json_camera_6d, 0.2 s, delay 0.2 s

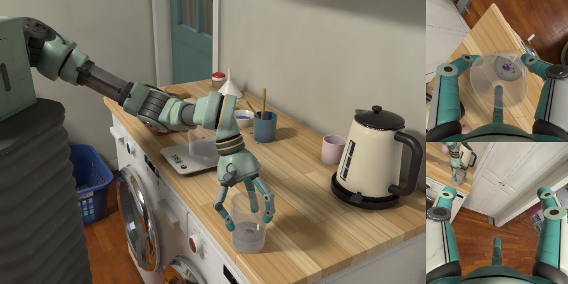R -391 38 434, 97 7 25, 22 29 -93, 142, tips 0 -82 147, 71 41 147, -71 41 147. L 88 159 891, 31 94 16, -91 34 -23, 77, tips 0 54 146, 37 -15 146, -41 -19 146. Camera 624, 0 -89 -45
{"right": {"position": [-0.391, 0.038, 0.434], "rotation": [0.136, -0.954, -0.266, 0.222, 0.291, -0.931], "gripper": 0.142, "thumb": [0.000, -0.082, 0.147], "index": [0.071, 0.041, 0.147], "middle": [-0.071, 0.041, 0.147]}, "left": {"position": [0.088, 0.159, 0.891], "rotation": [0.274, 0.071, -0.959, -0.910, 0.342, -0.234], "gripper": 0.077, "thumb": [0.000, 0.054, 0.146], "index": [0.037, -0.015, 0.146], "middle": [-0.041, -0.019, 0.146]}}

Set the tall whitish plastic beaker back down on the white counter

{"right": {"position": [-0.392, 0.038, 0.434], "rotation": [0.136, -0.955, -0.265, 0.221, 0.290, -0.931], "gripper": 0.142, "thumb": [0.000, -0.082, 0.147], "index": [0.071, 0.041, 0.147], "middle": [-0.071, 0.041, 0.147]}, "left": {"position": [0.088, 0.159, 0.891], "rotation": [0.274, 0.072, -0.959, -0.910, 0.342, -0.234], "gripper": 0.081, "thumb": [0.000, 0.058, 0.146], "index": [0.039, -0.016, 0.146], "middle": [-0.043, -0.021, 0.146]}}
